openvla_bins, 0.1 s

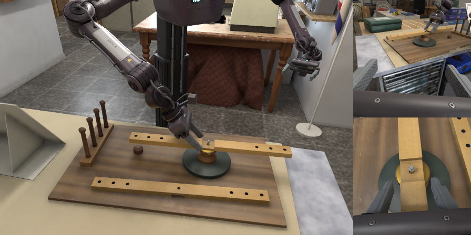R 75 79 867, 64 69 35, -13 54 -83, 60. L 535 -190 1138, -63 52 -58, -77 -31 56, 110. Base. Camera 645, 2 -83 -55

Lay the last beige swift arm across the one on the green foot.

125 118 117 128 128 128 139 128 128 128 128 128 128 255 128 128 128
